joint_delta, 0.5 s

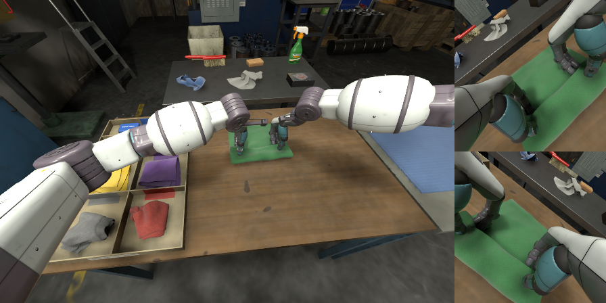R joints 116 59 -113 105 68 -50 46, 698 -285 834, -25 0 -97, 95 17 -25, 20, tips 21 38 153, 30 78 155, 6 78 154. L joints 88 20 -78 97 46 -83 64, 686 -112 834, -26 0 -97, -95 18 26, 17, tips 22 -39 153, 29 -78 154, 6 -76 154. Torso joints 455. Base. Head -6 50. Camera 205 -8 1408, 63 -6 -77, -10 -100 0

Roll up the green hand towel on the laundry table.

R476562512605251538660509t500495500i500506500m500506500 L491524466600335499577513t500508500i501493500m500492500 T501 B500500500
